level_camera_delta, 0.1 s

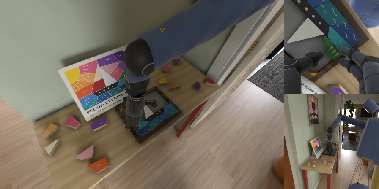R 5 582 297, -1 100 0, -16 0 -99, 38, tips 0 -31 177, 15 28 178, -15 30 178. Base. Camera 629, 5 80 60, 100 -7 0

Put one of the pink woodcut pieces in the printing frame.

R500500500500500500505t500497500i500504500m500502500
